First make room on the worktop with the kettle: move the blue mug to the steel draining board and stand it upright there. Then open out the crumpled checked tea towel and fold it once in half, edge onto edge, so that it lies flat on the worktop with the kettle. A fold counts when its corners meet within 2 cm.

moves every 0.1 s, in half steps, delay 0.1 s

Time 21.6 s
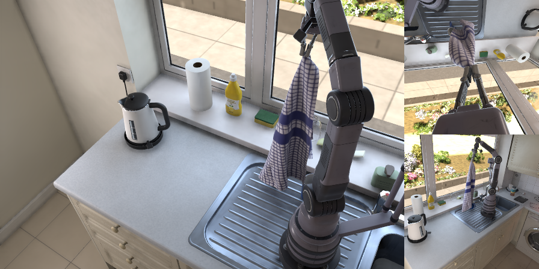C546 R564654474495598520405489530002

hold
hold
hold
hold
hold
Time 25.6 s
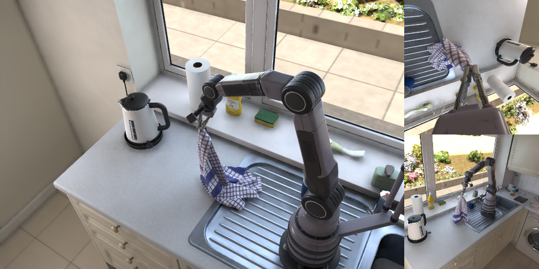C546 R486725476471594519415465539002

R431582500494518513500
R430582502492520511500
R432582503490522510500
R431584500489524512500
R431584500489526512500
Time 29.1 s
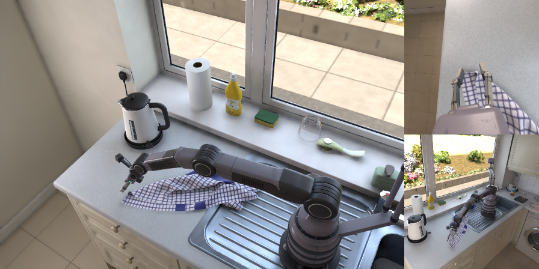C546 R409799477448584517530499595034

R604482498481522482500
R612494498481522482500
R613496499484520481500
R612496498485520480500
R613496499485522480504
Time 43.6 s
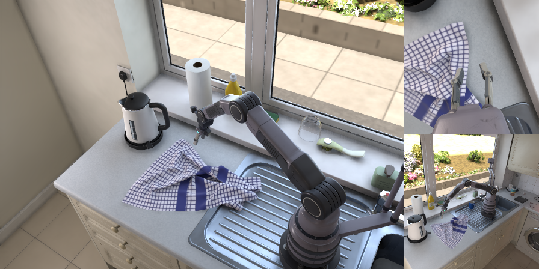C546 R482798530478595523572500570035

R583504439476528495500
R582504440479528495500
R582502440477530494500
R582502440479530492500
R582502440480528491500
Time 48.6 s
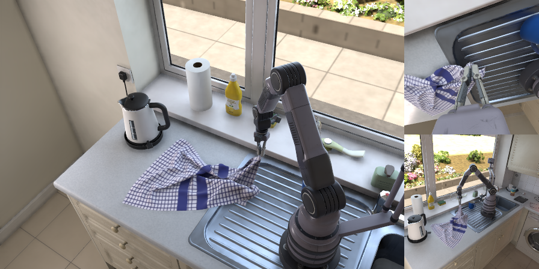C546 R542782498500600494581497442001

R512422518504536498500
R512420518504538498500
R512420518504538498500
R511426515504538498500
R513438509504538498500
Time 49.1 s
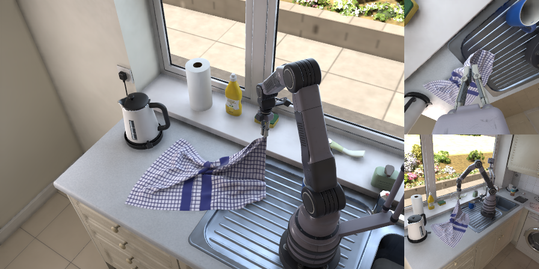C546 R545760503500600498556498417001

R518470496500538497500
R523506482496536499500
R525532471491536499500
R524544466490536497500
R525550464491536496500
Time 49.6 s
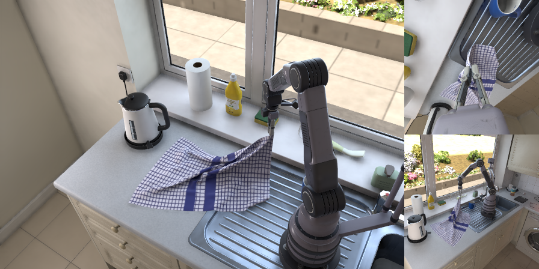C546 R550759499500600494524494403001

R527550462491536496500
R528550464489536495500
R528552464489536495500
R525558464489536495500
R524568466487536494500
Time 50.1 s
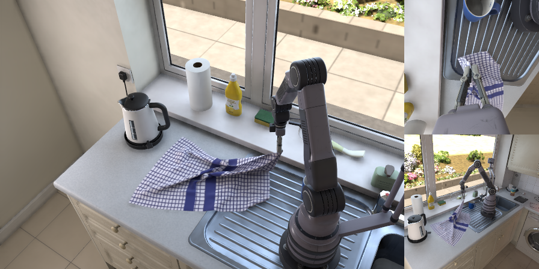C546 R558773489501599484489484402001

R525582469489534492500
R524594470489532492500
R520600472487530491500
R519602474487528491500
R519594477491524491500
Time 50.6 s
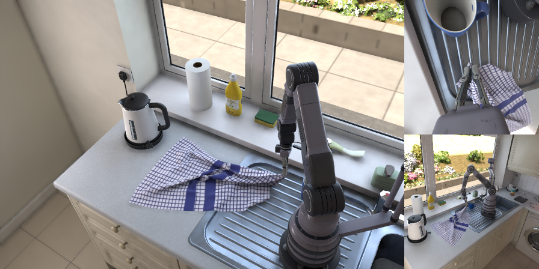C546 R564797481502596471459475413001

R516584482493520493500
R509564487496512495500
R507544490
R503524495500502500500
hold
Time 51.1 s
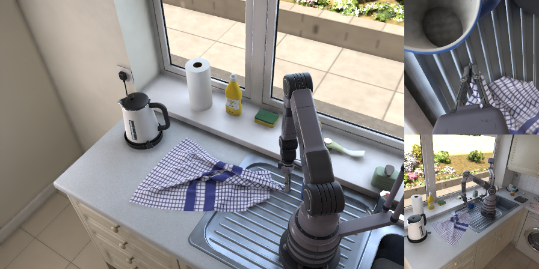C546 R567815477502594467447473420001

hold
hold
R500498500500500500515
R499494502500500500521
R499486504
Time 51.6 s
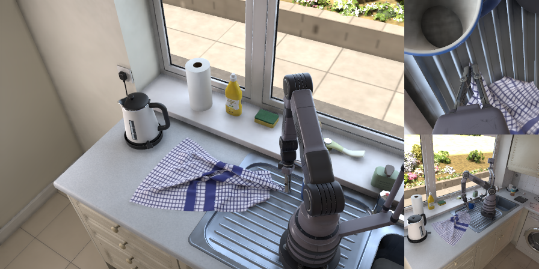C546 R567815477502594467447473420005

R500478507500500500517
R497460510
R491444513502498501503
R463450503503488507500
R436464489502478511500
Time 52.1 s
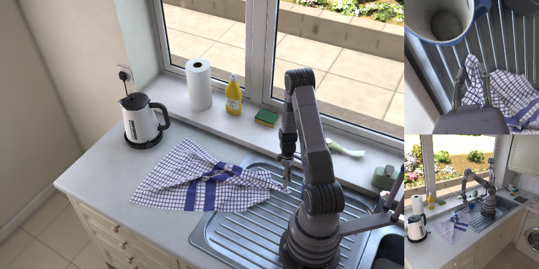C546 R565805479502595468448473419026

R423482480504474512500
R423496477505474513500
R439500479504478512500
R457500484501482508504
R476500493502470511500
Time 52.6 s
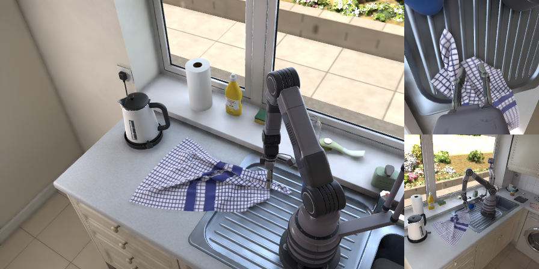C546 R547802474498596471471472409026

R494502498501454516500
R500500500501440520497
R500500500501428523500
R500500500503418524500
R500500500501412526500
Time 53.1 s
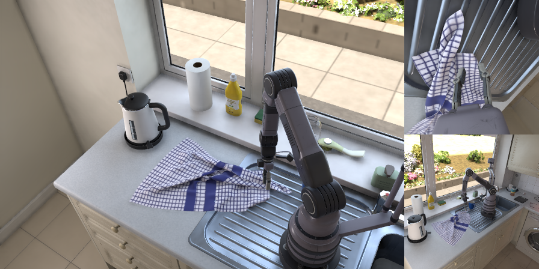C546 R545802474498596471526473407027

R500500500502410528500
R502500501502410528500
R502500501501414526500
R500500500501422523500
R498500499501434520500
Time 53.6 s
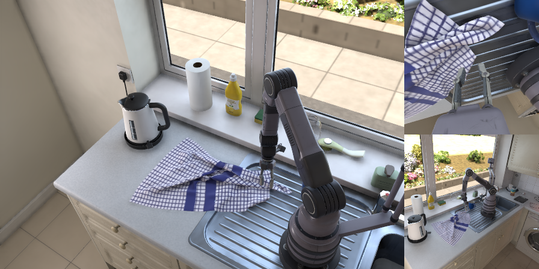C546 R545802474498596471590489457027

R500500500501446516500
R500504500502466511500
R500508500501484506500
hold
hold
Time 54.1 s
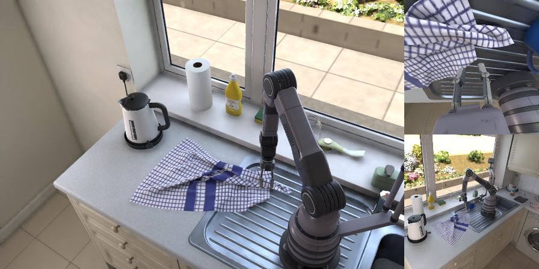C546 R545803474498596471600500491027

R500500500
hold
R500502503
R500516510
R501534520502500501500
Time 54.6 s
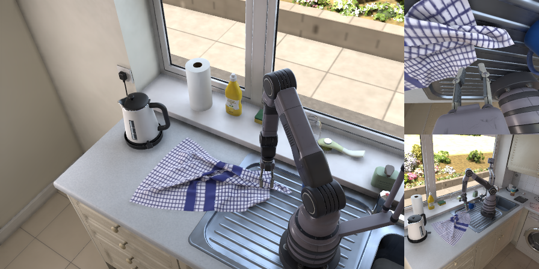C546 R545804474498596471600500491027

R502550518
R501556513
R501552506
R500540503503500500491
R499522502
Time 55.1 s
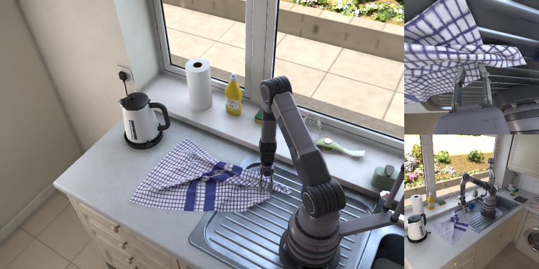C546 R546817478497596472600500491027

R500508503500500500490
R500508500500500500490
R500510497500500500491
R501510498500500500493
hold
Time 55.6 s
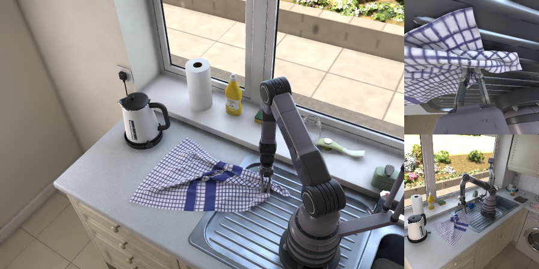C546 R545817478497596473600501491007

R501508498498500499495
R500506497
hold
R500504500
hold
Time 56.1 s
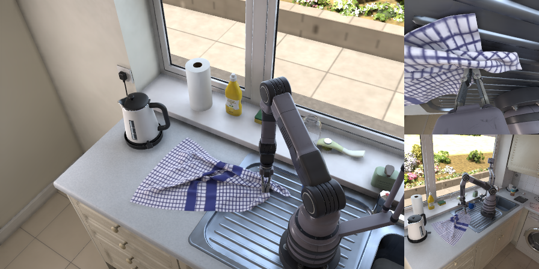C546 R545817478497596472600500491002

hold
R497484490
R494460481501502498500
R488434472
R485416462500502500500
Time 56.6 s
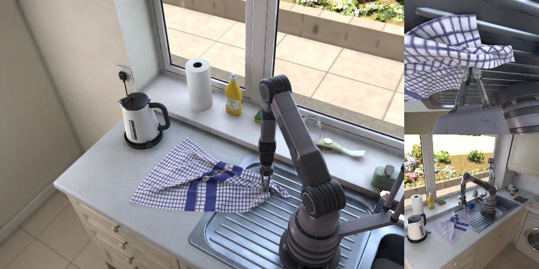C546 R545812475498596473599499490002

R482412456500504500500
R478414448
R474420440498502499500
R471428433
R467436425497500500500
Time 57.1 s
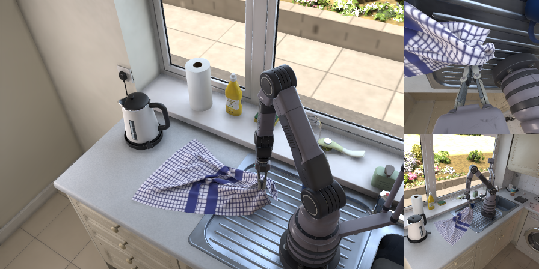C546 R539789461498596473599499488002

R467448425497500500500
R478484452497500498500
R490520483496500495500
R502548514496500495500
R512564535
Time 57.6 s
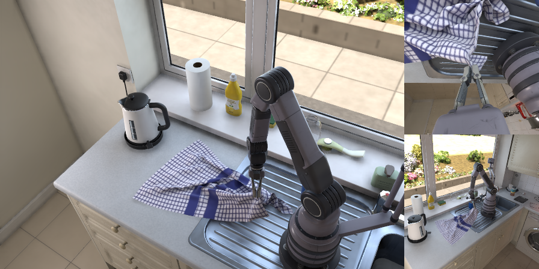C546 R533784449500596470599496488002

R515568548498500499500
R515566552497500500500
R513564554498500503500
R513564554498500503500
R513564554
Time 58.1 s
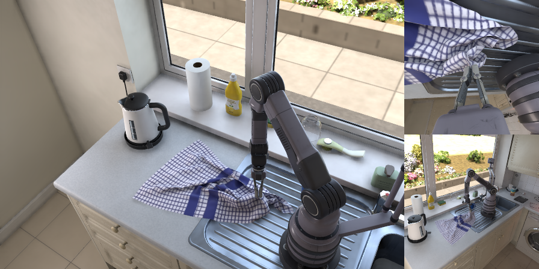C546 R537802462500595468599496488002

R513562551499500502500
R512550543
R508536533502500501500
R504518518
R501504506503500500500
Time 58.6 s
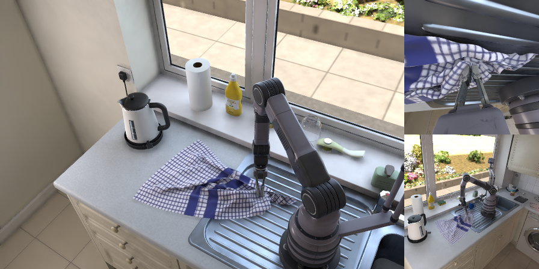C546 R540816474498594467599498488002

R500500500
hold
R501500498500500500515
R500498500
R500494500500500500519
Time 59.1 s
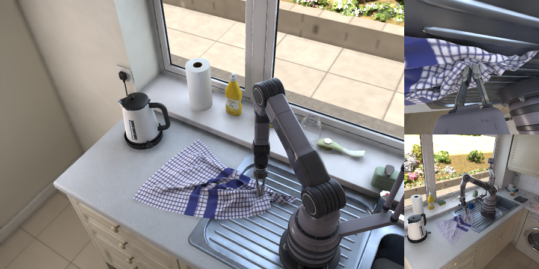C546 R540816474499595468599497488005

R500486503
R500474507500500500509
R499452512501500498500
R500432510503496495500
R497446493510490490500
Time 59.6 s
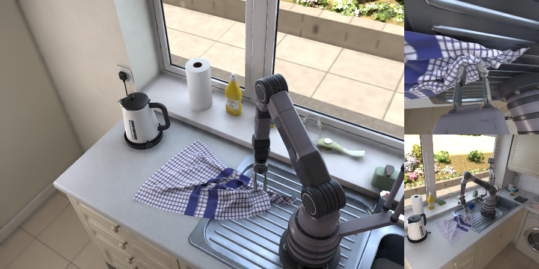C546 R540807475500595469599497488024

R495474472517484483503
R492492460519482477500
R491496457519480477500
R491498457518480478500
R491498457516482477500
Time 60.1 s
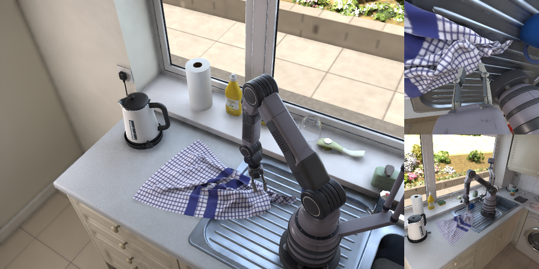C546 R538801467520597485598480503027

R490500459516482477500
R492500460516482477503
R494500467512486479500
R496500478508490486500
R496500488496476492500
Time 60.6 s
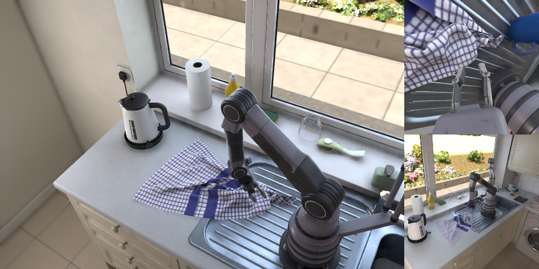C546 R536801456541591503590460514030

R499498494482456494500
R500500500471436496500
R499500502463424496500
R500500500459416495500
R500500500459410495500
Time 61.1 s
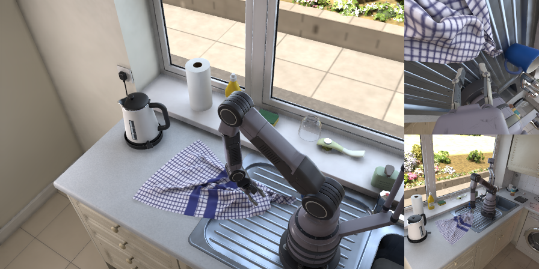C546 R536801455543590504567465566030

R500500500458410497500
R500500500459416495500
R500500500465424495500
R500500500471436496500
R500502500481460499500
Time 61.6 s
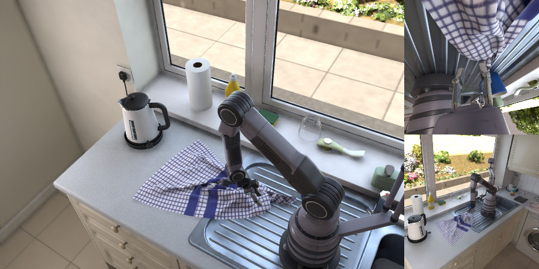C546 R536801455543590505498496600030

R500506500491480499500
R500506500
hold
hold
R500520500502500504500
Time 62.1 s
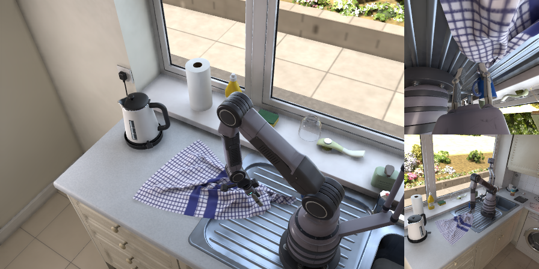C546 R536802455543590505483503599030

R500542500503500507500
R501554498503500507500
R501558498
R500552500500500503500
R500540500500500503490
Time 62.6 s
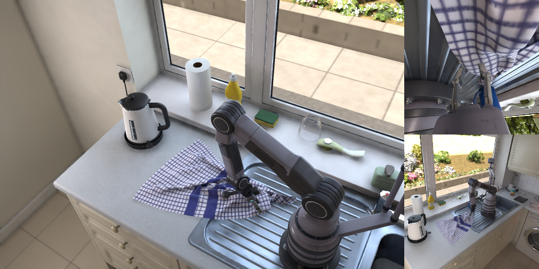C546 R536814455539592506483500599030

R497522500
R496508499500500500490
R498508499498500499490
R501510498498498499490
R501510498497500500490
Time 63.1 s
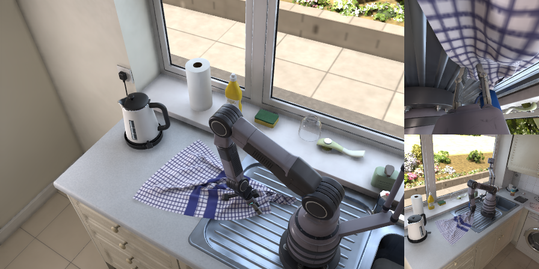C546 R536817455539592507483499599020

R501510498497500500491
R501508498497500500494
R503508500498500499495
R500506500
hold
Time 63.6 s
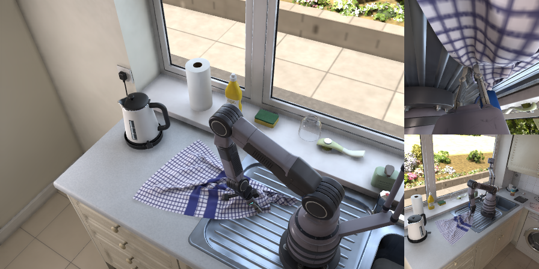C546 R536817455539592507483500599006

R500504500
hold
hold
R500500500
R500494500
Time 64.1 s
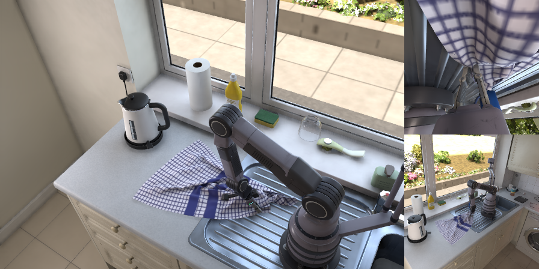C546 R536817455539592507483500599006

R498476503498502496500
R494458508495504489500
R489436512496506492500
R482414514496510499500
R479400519497514508500
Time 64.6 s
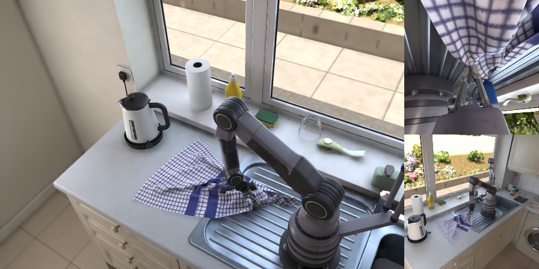C546 R534806457543590503487503599002

R479398522501516513500
R479396522501516516500
R478396524501516516500
R477396523501516516500
R478396521501516513500
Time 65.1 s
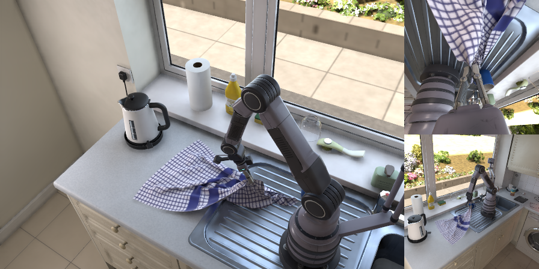C546 R527778463531595498501502600002

R478394521501516513500
R478396521499518512500
R478410507497520510500
R479430485494522508500
R486480458492522501500
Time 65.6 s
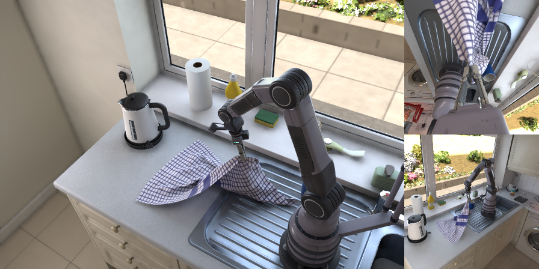C546 R521751466519598493518504598002

R493536434491518496500
R498566420490516493500
R499572416489514492500
R500574417489514492500
R501574420489514492500
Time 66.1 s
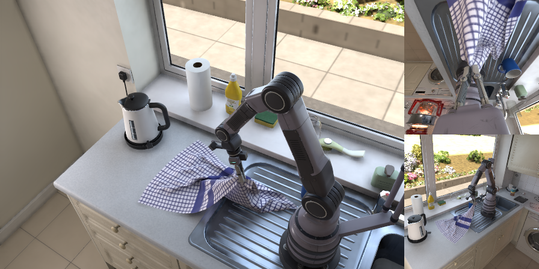C546 R520762447521596481534512593002

R500576421488514489500
R500578421488512489500
R500578424486512488500
R500580427486510488500
R500580427488510486500
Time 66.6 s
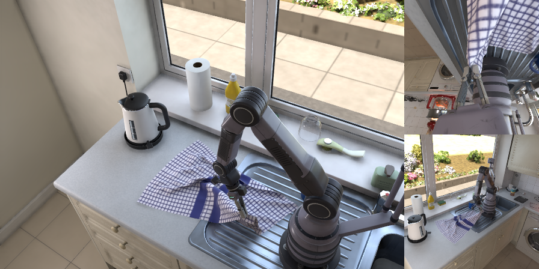C546 R520784426528590467546517587002

R500580427488510486500
R497580434489510487500
R496576450493508490500
R497566473497506493500
R495554497504502498500
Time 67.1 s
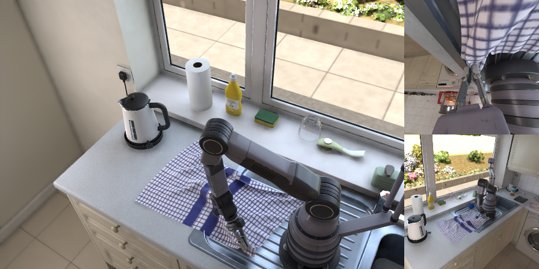C546 R520805409536583458555518582002

R493546510
R494542513504500501500
R496528509504502501500
R498510503
hold
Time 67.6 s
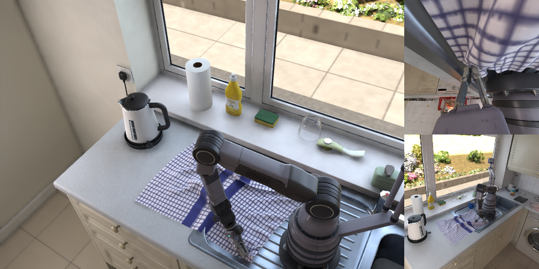C546 R519816411536584460556514582002

hold
R500500500500500500514
R500498500
R499494502500500500519
R497484505
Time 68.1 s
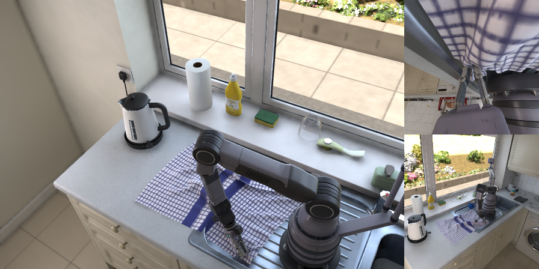C546 R518815411536585460556514582011

R492472511500500500510
R484454523503500500500
R475440539504500501500
R469444564509504504500
R470456584514506508504
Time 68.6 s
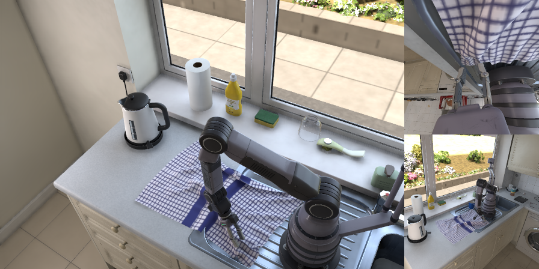C546 R514804418535586462556513582025

R470466594517506510500
R471470600520506509500
R471472600520508509500
R470472601519508511500
R471474602518508513500
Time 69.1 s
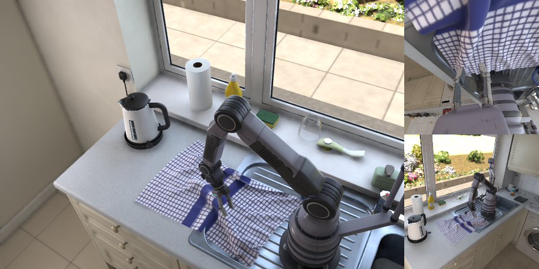C546 R505795444524594475561505579029

R471480602519508511504
R471484602519508511500
R471488602518508513500
R470494601516508512500
R469500603515510510500
